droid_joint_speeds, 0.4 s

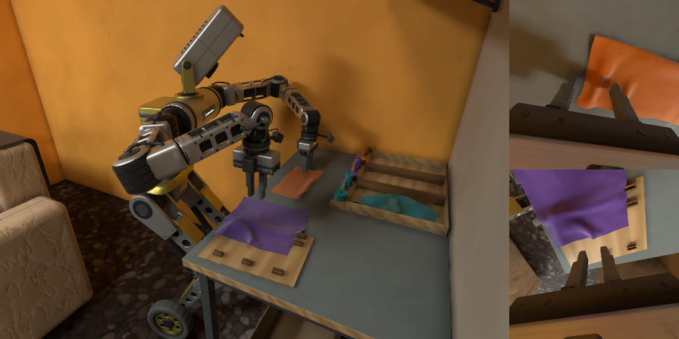R joints 93 74 -74 115 99 -107 -33, 366 -331 908, 0 0 -100, 97 -25 0, 22. L joints 97 40 -108 98 94 -74 42, 459 172 762, 0 -2 -100, -25 -97 2, 54. Torso joints 266. Base. Camera 536 -1020 1321, -22 87 -44, 97 24 -1

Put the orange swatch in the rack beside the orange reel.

[0.00, 0.00, 0.00, 0.00, 0.00, 0.00, 0.00, 0.80, -0.03, 0.01, -0.01, -0.01, -0.02, 0.02, -0.01, 0.51, 0.000, 0.000, 0.000, 0.000]
